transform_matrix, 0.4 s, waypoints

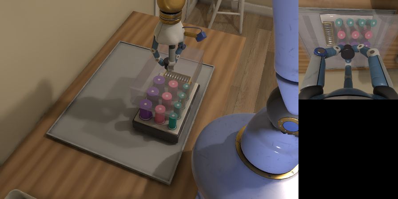R 410 -115 232, -5 6 -100, 35 93 4, 21, tips 0 -20 145, 15 9 146, -15 9 146. Base. Camera 144 424 780, 34 -54 -77, -85 -52 -1
matrix: -0.934 0.355 -0.052 0.410 0.352 0.934 0.060 -0.115 0.070 0.038 -0.997 0.232; gripper: 0.021; thumb: 0.000 -0.020 0.145; index: 0.015 0.009 0.146; middle: -0.015 0.009 0.146
base: 0.000 0.000 0.000

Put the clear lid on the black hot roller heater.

matrix: -0.932 0.357 -0.053 0.412 0.354 0.933 0.063 -0.113 0.072 0.040 -0.997 0.180; gripper: 0.007; thumb: 0.000 0.003 0.133; index: -0.016 -0.009 0.123; middle: 0.014 -0.008 0.124
base: 0.001 0.000 0.000
